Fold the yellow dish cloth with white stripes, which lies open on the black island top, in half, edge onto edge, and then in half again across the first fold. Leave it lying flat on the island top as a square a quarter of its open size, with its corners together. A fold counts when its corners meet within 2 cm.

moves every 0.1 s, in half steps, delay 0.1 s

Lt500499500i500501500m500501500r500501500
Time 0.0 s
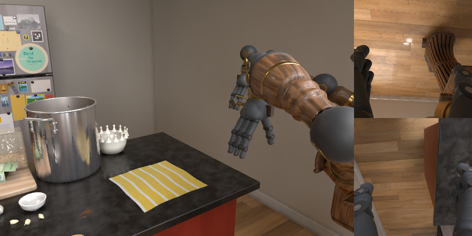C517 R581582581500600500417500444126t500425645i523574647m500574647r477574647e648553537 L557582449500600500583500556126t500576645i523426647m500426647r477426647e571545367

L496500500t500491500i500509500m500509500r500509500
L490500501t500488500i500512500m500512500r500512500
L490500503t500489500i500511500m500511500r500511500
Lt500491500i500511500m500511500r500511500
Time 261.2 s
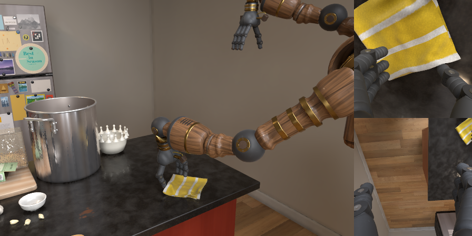C517 R581516581500600500417500444126t500425645i523574647m500574647r477574647e648488537 L495641510517597515428523434077t500549645i523453647m500454647r477453647e553583449

hold
hold
L503500508498500502500
L506500515498500504500
L508502519495500505500
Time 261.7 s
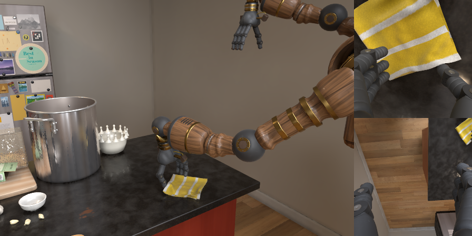C517 R580516581500600500417500444126t500425645i523574647m500574647r477574647e648488537 L495641512516598514428521434077t500549645i523453647m500454647r477453647e554583451

L508502517493500507500
L507506513488500513500
L505512507484500518500
L504512502481500522500
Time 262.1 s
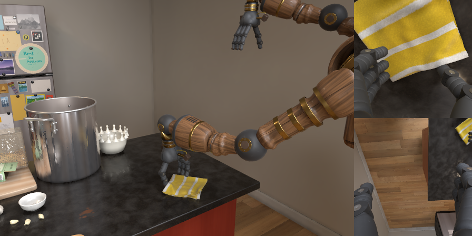C517 R581516581500600500417500444126t500425645i523574647m500574647r477574647e648488537 L496643514507600506427509433077t500549645i523453647m500454647r477453647e557585455

L504512502482500520500
L502510500488500513500
L500510500
L500510498500500500500
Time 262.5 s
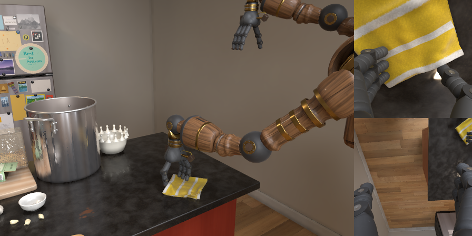C517 R581516581500600500417500444126t500425645i523574647m500574647r477574647e648488537 L496645515497600497426495432077t500549645i523453647m500454647r477453647e561587457

L500508498502500498500
L500506498504500496500
L500506498505500495500
L500506498505500493500
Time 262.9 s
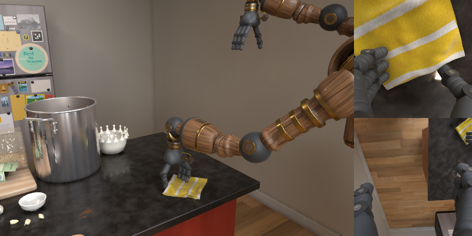C517 R581516581500600500417500444126t500425645i523574647m500574647r477574647e648488537 L496647515499600500426499432077t500549645i523453647m500454647r477453646e560587457

L498508498505500495500
hold
Lm500499500
L500504500500500500500
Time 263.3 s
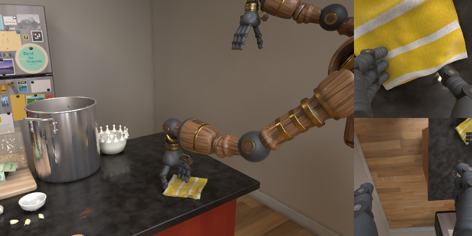C517 R581516581500600500417500444126t500425645i523574647m500574647r477574647e648488537 L496647514502600502426503433078t500549645i523453646m500453646r477453646e559586456

hold
Lt500501500i500499500m500499500r500499500
L500504498
L498504496500500500500t500503500i500496500m500496500r500496500
L496504496
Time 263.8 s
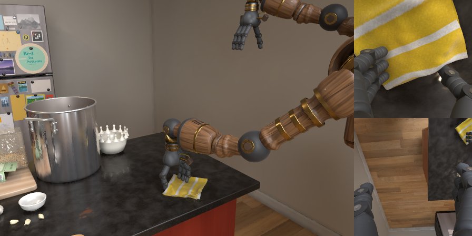C517 R581516581500600500417500444126t500425645i523574647m500574647r477574647e648488537 L496647514502600502426503433078t500549645i523453646m500453646r477453646e559586456

L496504496t500505500i500495500m500495500r500495500
L496504496t500507500i500495500m500495500r500495500
L496504496t500507500i500495500m500495500r500495500
L496504496t500508499i500495500m500495500r500495500
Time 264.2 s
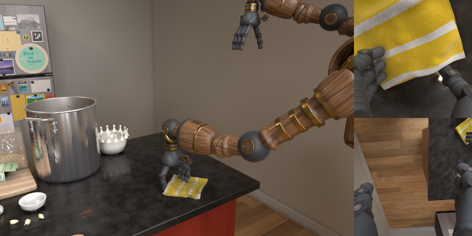C517 R581516581500600500417500444126t500425645i523574647m500574647r477574647e648488537 L495647514502600502426503433087t500552645i523447647m500447646r477447646e558586456

Lt500508499i500495500m500495500r500495500
L498504496t500508499i500495500m500495500r500496500
L496504496
Li500498500
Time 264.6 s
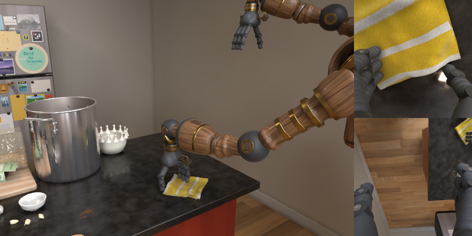C517 R581516581500600500417500444126t500425645i523574647m500574647r477574647e648488537 L495648513502600503426504433100t500560644i523442647m500442647r477442646e558586455

L500502498t500502500i500499500
Lt500500501i500501500m500501500r500501501
hold
Lt500498501i500502500r500502501
Li500501500r500499500
L500496498505500493500t500492501i500503500m500504500r500503500
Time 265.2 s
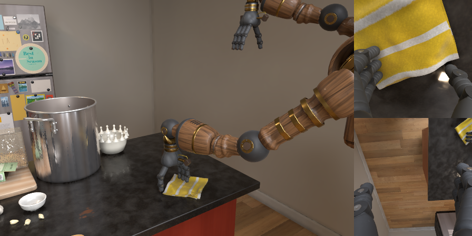C517 R581516581500600500417500444126t500425645i523574647m500574647r477574647e648488537 L494647513502600502426503433102t500561645i523442647m500442646r477441647e558586455

L498488498512500485500t500489501i500504501m500505501r500505500
L496484498516500484500t500485501i500506501m500507501r500507500
L498484498516500484500t500486501i500506501m500506501r500506501
L496490500509496489500t500486500i500508500m500507500r500507500
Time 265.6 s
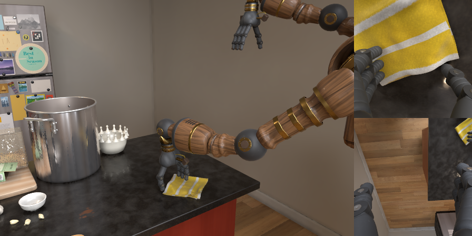C517 R580516581500600500417500444126t500425645i523574647m500574647r477574647e648488537 L494645513512599511427516434086t500551646i523447647m500447647r477447647e554583453

L496496504505492495500t500492500i500505500r500504500
L496498504504492496500t500509499i500499499m500499499r500499499
L496498504504492496500t500503500i500502500m500502500r500502500
L494500503502492496500t500507499i500499500m500498500r500500499
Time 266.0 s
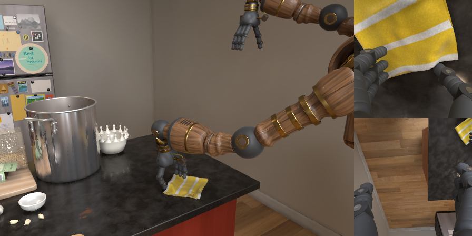C517 R581516581500600500417500444126t500425645i523574647m500574647r477574647e648488537 L493644513516597516431523431077t500547646i523451647m500451647r477450647e553581453

L494500503502490496500t500501499i500502500m500502500r500502500
L494498503504490498500t500498500
L496498502504492498500t500500499r500501500
L502500502t500497500r500502500
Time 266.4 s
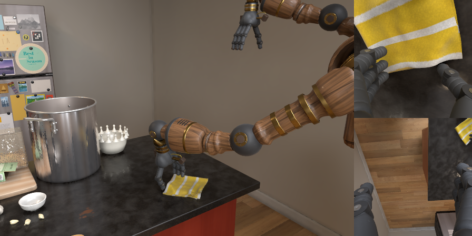C517 R580516581500600500417500444126t500425645i523574647m500574647r477574647e648488537 L492644514517597520437526427078t500548645i523452647m500453647r477452647e552580453

L506500501t500501500r500501500
L510500499t500501500
L508500499
L506496497
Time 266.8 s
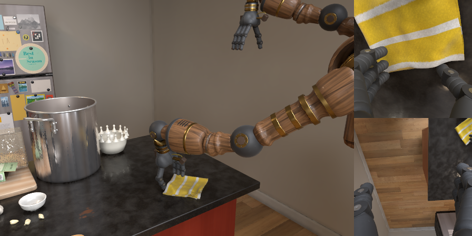C517 R581516581500600500417500444126t500425645i523574647m500574647r477574647e648488537 L493644514517596520438527426077t500548645i523453647m500453647r477453647e553581452

L506494497
L504494496
L502494496498500500500
L502492496498500502500
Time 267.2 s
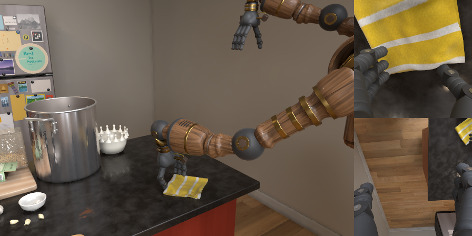C517 R581516581500600500417500444126t500425645i523574647m500574647r477574647e648488537 L494643514517596520438526426078t500548645i523453647m500453647r477453647e553582451

L504488498498500504500
L506490499496500504500
L506490501496500504500
L507494507
